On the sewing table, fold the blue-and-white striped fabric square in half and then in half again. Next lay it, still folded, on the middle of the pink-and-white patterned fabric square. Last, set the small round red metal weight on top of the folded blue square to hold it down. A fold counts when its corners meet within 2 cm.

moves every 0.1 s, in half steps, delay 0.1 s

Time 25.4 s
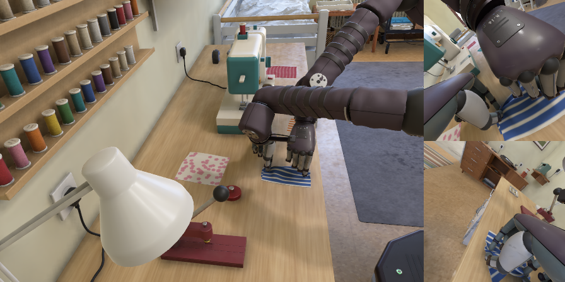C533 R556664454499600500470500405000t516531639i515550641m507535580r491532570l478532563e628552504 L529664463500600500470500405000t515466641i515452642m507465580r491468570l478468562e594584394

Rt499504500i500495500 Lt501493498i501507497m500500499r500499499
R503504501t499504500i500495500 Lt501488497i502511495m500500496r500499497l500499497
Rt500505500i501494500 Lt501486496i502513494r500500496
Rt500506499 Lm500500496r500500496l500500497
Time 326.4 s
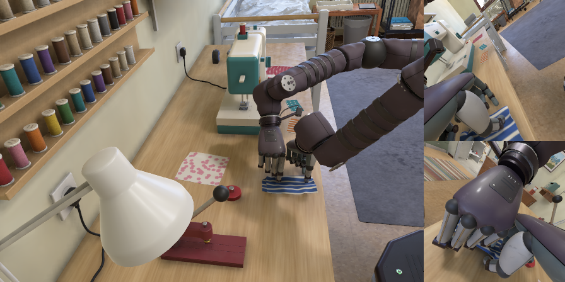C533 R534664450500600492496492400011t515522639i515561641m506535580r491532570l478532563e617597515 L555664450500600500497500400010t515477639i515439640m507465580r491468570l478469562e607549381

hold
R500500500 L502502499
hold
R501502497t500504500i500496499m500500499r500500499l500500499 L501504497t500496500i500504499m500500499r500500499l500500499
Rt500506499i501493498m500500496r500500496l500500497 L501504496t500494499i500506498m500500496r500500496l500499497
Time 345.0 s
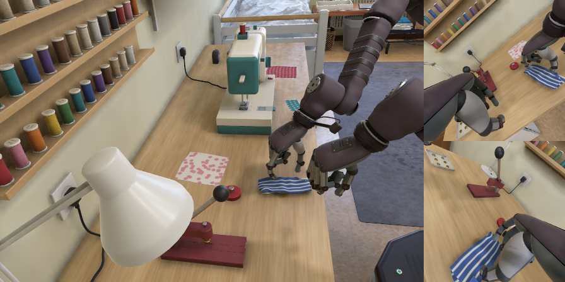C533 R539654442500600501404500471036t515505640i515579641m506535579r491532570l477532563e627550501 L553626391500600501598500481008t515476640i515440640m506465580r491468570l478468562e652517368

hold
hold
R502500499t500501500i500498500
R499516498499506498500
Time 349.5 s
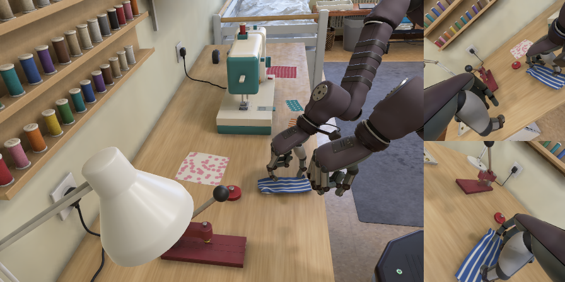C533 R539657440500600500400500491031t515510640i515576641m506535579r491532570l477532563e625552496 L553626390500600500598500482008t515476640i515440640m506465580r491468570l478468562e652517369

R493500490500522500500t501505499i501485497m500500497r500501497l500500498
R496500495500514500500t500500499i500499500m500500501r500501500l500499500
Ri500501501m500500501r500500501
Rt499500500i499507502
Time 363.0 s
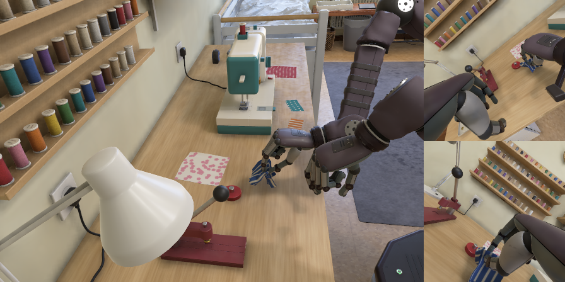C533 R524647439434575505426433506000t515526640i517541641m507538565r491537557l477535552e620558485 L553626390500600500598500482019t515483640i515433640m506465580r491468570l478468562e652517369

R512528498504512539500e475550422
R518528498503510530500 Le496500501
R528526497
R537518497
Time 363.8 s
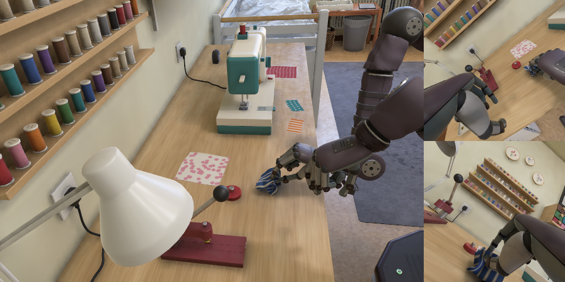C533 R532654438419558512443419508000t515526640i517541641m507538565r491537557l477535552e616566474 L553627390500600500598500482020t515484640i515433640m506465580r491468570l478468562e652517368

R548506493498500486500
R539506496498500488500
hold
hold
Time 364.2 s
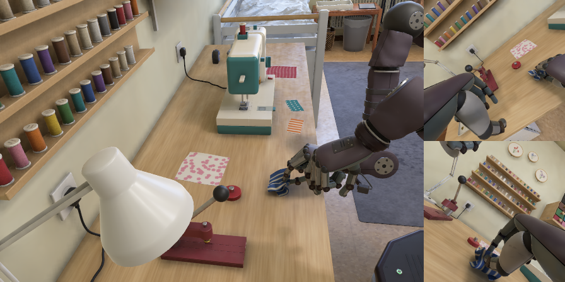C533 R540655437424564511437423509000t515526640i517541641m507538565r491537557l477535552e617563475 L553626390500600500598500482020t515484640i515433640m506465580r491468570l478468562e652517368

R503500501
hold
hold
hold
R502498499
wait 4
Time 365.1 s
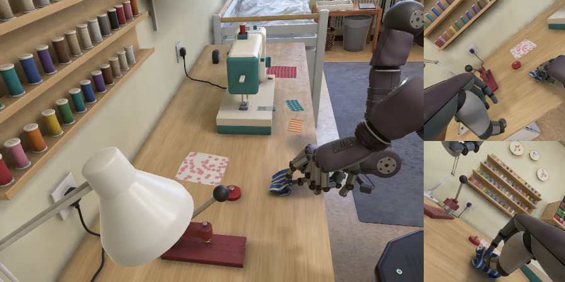C533 R540656436424564511437423509000t515526640i517541641m507538565r491537557l477535552e617563475 L553626390500600500598500482020t515484640i515433640m506465580r491468570l478468562e652517368

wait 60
R495486504499500496500
R487474504499500490500
R478458505498500486500
R474450504496500480500
R474440504496500474500
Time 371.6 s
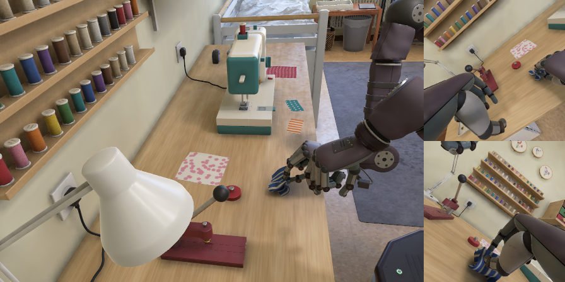C533 R537652437428569511432427510000t515526640i517541641m507538565r491537557l477535552e620557478 L553626390500600500598500482020t515484640i515433640m506465580r491468570l478468562e652517368

R474436504495500470500
R477436505497500470500
R482442504495500472500
R490460501496500480500
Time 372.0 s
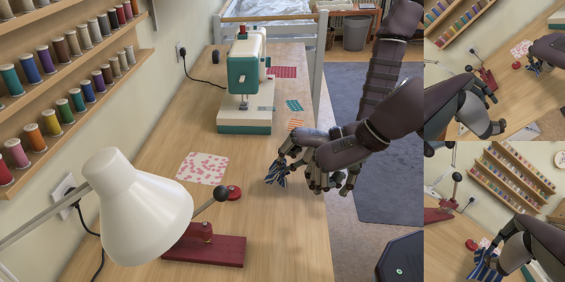C533 R533642437441580509421440512000t515526640i517541641m507538565r491537557l477535552e627546483 L553626390500600500598500482020t515484640i515433640m506465580r491468570l478468562e652517368

hold
hold
R501496502
hold
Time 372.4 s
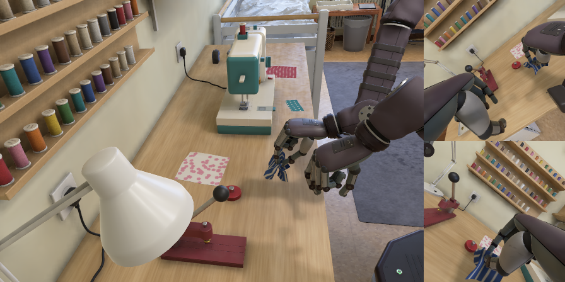C533 R532639437446584508417446512000t515526640i517541641m507538565r491537557l477535552e629544484 L552626390500600500598500482020t515484640i515433640m506465580r491468570l478468562e652517368

hold
hold
hold
hold
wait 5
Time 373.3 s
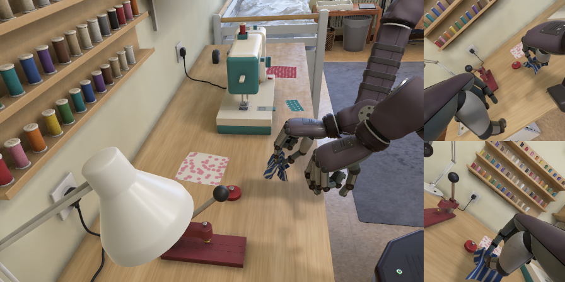C533 R532639437446584508417446512000t515526640i517541641m507538565r491537557l477535552e629544484 L553626390500600500598500482020t515484640i515433640m506465580r491468570l478468562e652517368

hold
hold
hold
hold
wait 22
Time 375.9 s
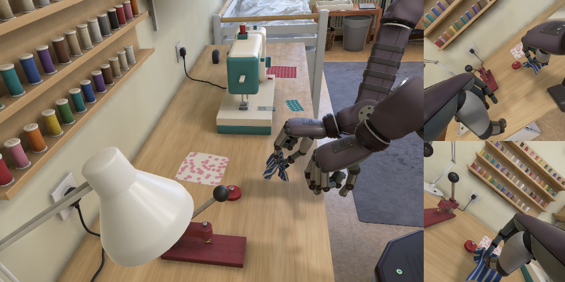C533 R532639437446584508417446512000t515526640i517541641m507538565r491537557l477535552e629544484 L553626390500600500598500482020t515484640i515433640m506465580r491468570l478468562e652517368

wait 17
R492514507518498515500e483520474
R480528511533498531500
R473542515544494540500
R473546515546492544500
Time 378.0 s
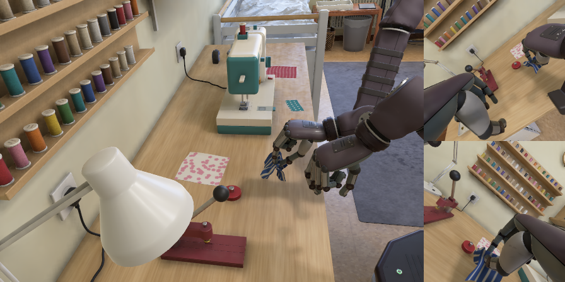C533 R530641439438576517423436505000t515526640i517541641m507538565r491537557l477535552e625550478 L553626390500600500598500482020t515484640i515433640m506465580r491468570l478468562e652517368

R480546517543490543500
R492544513540488540500e463580445
R505540509531490530500e477560447
R516534503521492520500e487542452
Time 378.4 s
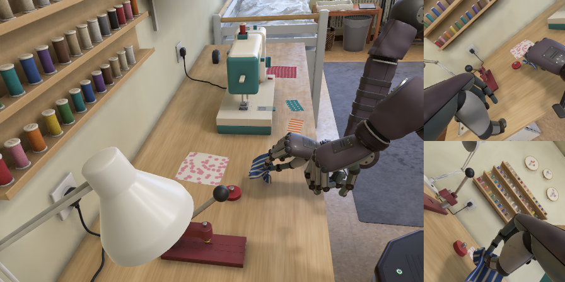C533 R525648442420553530441421482000t515526640i517541641m507538565r491537557l477535552e618563469 L552626390500600500598500482020t515484640i515433640m506465580r491468570l478468562e652517369

R527526498512496511500
R536520495
R545520490
R548518487
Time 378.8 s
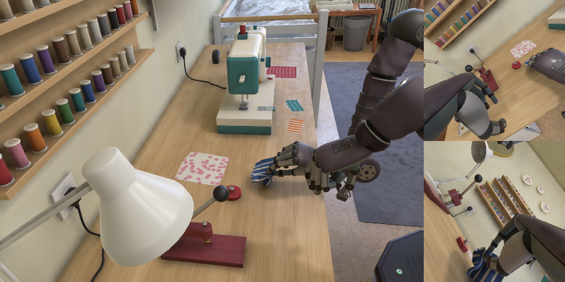C533 R530653442416545531447419474000t515526640i517541641m507538565r491537557l477535552e617566465 L553626390500600500598500482020t515484640i515433640m506465580r491468570l478468562e652517368

R550518484499502496500
R550518484498502492500
R548516485494506487500
R543514484491506484500
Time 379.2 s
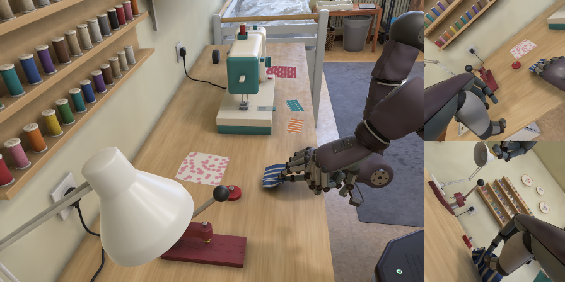C533 R538656439418548531445420476000t515526640i517541641m507538565r491537557l477535552e617566463 L553626390500600500598500482020t515484640i515433640m506465580r491468570l478468562e652517368

R528508489492506488500
hold
R504500501
hold
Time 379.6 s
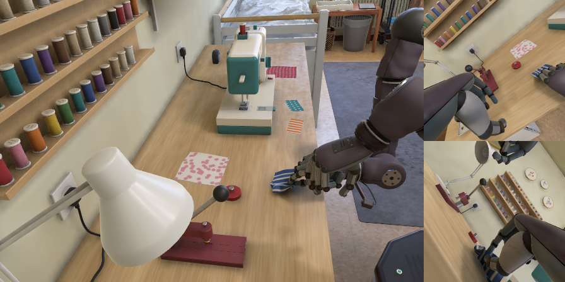C533 R543658437422554532439423481000t515526640i517541641m507538565r491537557l477535552e618565463 L552626390500600500598500482020t515484640i515433640m506465580r491468570l478468562e652517368

hold
R494484506491502492500
R483466512482506485500
R475448521472508478500
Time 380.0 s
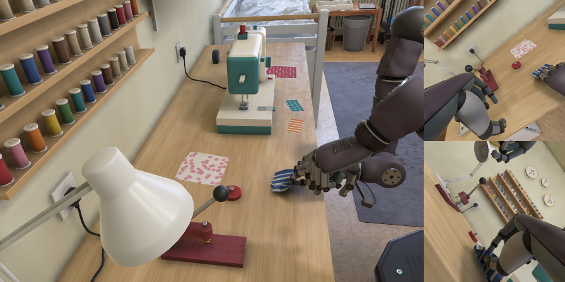C533 R541657438425558530436425485000t515526640i517541641m507538565r491537557l477535552e619562466 L552627390500600500598500482020t515484640i515433640m506465580r491468570l478468562e652517368

R474436525464508472500
R476430529461508464500
R480430529461506458500
R488448521471500467500
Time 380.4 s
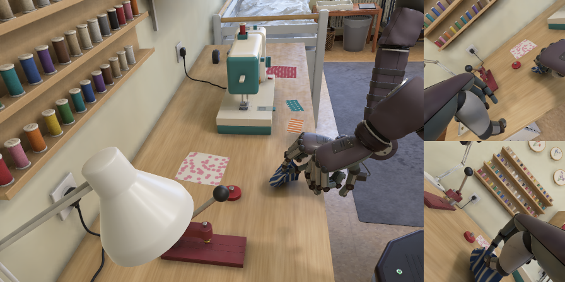C533 R537647442440577519422438503000t515526640i517541641m507538565r491537557l477535552e626548480 L553626390500600500598500482020t515484640i515433640m506465580r491468570l478468562e652517368

R495470512483494480500e530464541
R500488506493488490500e516484524
R500494506496488495500
R500496506496488495500
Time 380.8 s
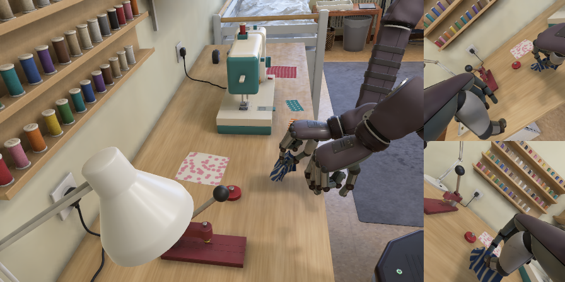C533 R537643443447584510416446504000t515526640i517541641m507538565r491537557l477535552e630543486 L553626390500600500598500482020t515484640i515433640m506465580r491468570l478468562e652517369

R502496506496488495500
R501496504496486495500
R502498506496486495500e500508540
R501498504497488497500e499514549
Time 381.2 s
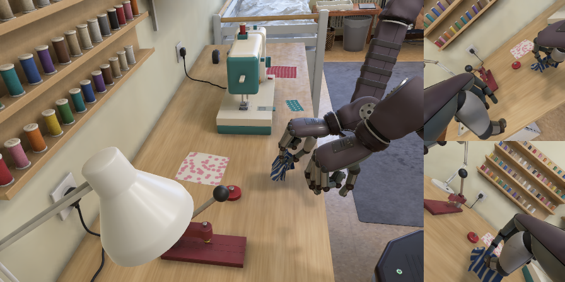C533 R537643443449586504414449498000t515526640i517541641m507538565r491537557l477535552e631543491 L553626390500600500598500482020t515484640i515433640m506465580r491468570l478468562e652517369

R504508499498486494500e490534568
R510520491499484492500e479572603 Le497502503
R506514494498484492500e476610640
R497488509495488497500e488632659
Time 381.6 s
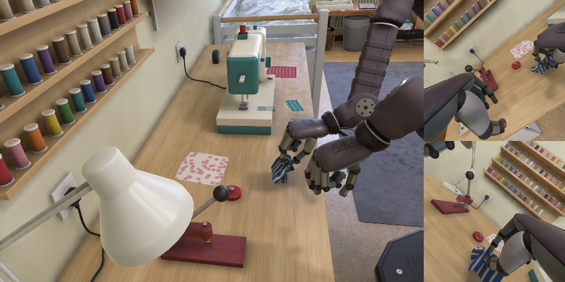C533 R538646441453588500412453491000t515526640i517541641m507538565r491537557l477535552e628553507 L553626390500600500598500482020t515484640i515433640m506465580r491468570l478468562e652517369

R492476515494490500500e500630639
R494480514496490499500e506626609
R495486512497486497500e511614587
R492488515501466489500e525588578
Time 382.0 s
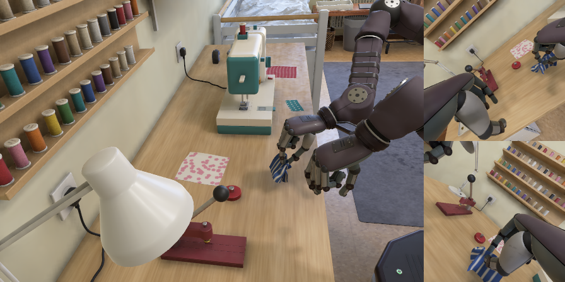C533 R537643443455589495412454486000t515526640i517541641m507538565r491537557l477535552e628574528 L553626390500600500598500482020t515484640i515433640m506465580r491468570l478468562e652517368

R489488518504440480500e537536564
R491488518505430477500e533478531
R493486511505436482500
R496488506506448486500
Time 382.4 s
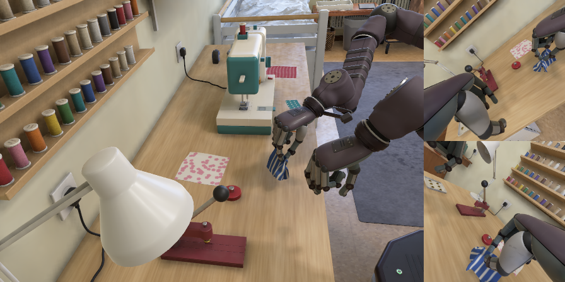C533 R536642446470594484418466454000t515526640i517541641m507538565r491537557l477535552e634574535 L553626391500600500598500482020t515484640i515433640m506465580r491468570l478468562e652517368

R497492503508454487500
R496492506508456487500
R492490507509458489500e489388375
R490484509510456491500
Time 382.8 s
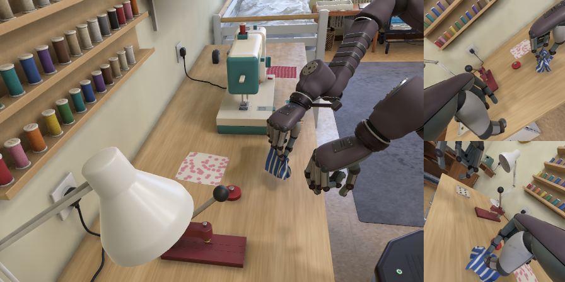C533 R535642446482597483432475431000t515526640i517541641m507538565r491537557l477535552e633555519 L553626390500600500598500482020t515484640i515433640m506465580r491468570l478468562e652517368

R494486508512454490500
R496488508513452489500
R498496507519444488500
R496500508525426488500e443542401
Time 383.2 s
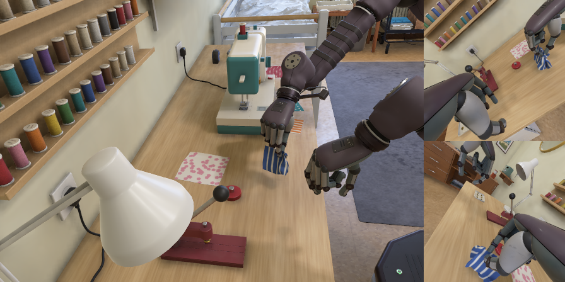C533 R534640448492599486453484413000t515526640i517541641m507538565r491537557l477535552e628550503 L553626390500600500598500482020t515484640i515433640m506465580r491468570l478468562e652517369

R496502508532410490500e434564380
R497500505537400492500e434586372
R501500504539398498500e440598385
R505504503539398502500e452604404
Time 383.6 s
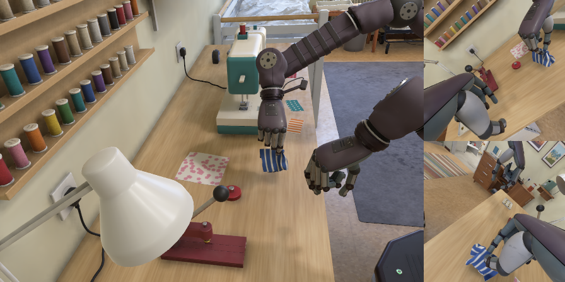C533 R533641450498600505507505400000t515526640i517541641m507538565r491537557l477535552e618562483 L552626390500600500598500482020t515484640i515433640m506465580r491468570l478468562e652517368

R508508504537398509500e465586417
R508512504534396514500e484556423
R511514507531396519500e503508419
R510518512529396524500e524470410
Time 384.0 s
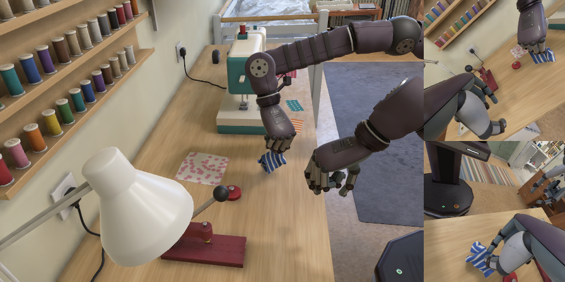C533 R533642452481596520562527426000t515526640i517541641m507538565r491537557l477535552e615571468 L552626390500600500598500482020t515484640i515433640m506465580r491468570l478468562e652517368

R512518517524398528500e543442404
R509516520519398532500e554434405
R509512520513418527500e549442430
R507508515507450517500e530468461
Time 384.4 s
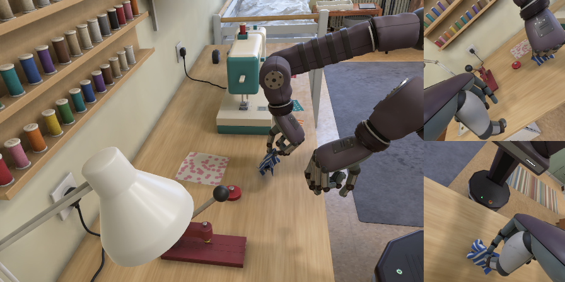C533 R533645454454588512585547476000t515526640i517541641m507538565r491537557l477535552e623560453 L553626390500600500598500482020t515484640i515433640m506465580r491468570l478468562e652517369

hold
hold
hold
hold
hold
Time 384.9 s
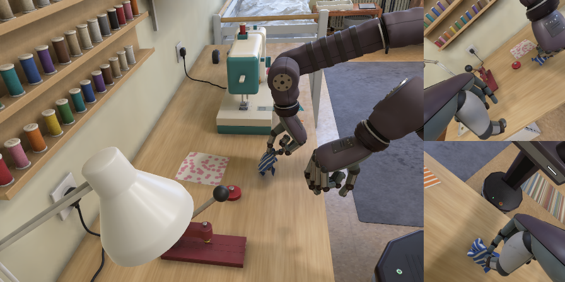C533 R533646455451587509585550485000t515526640i517541641m507538565r491537557l477535552e625558451 L553626390500600500598500482020t515484640i515433640m506465580r491468570l478468562e652517369

R503498501
hold
hold
hold
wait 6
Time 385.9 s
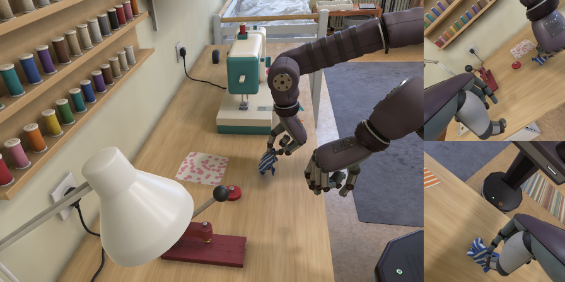C533 R533646455451587509585550485000t515526640i517541641m507538565r491537557l477535552e625558451 L553626390500600500598500482020t515484640i515433640m506465580r491468570l478468562e652517368

hold
hold
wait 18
R495514504502500506500
R490530503502500512500
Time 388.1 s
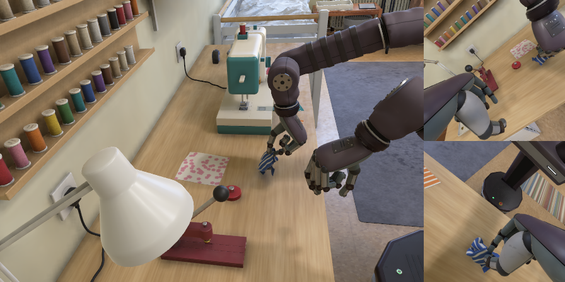C533 R533646455450586509585551485000t515526640i517541641m507538565r491537557l477535552e625559451 L553626390500600500598500482020t515484640i515433640m506465580r491468570l478468562e652517369

R492542502502500514500
R501540502502500512500
R513536500501500508500
R522530497
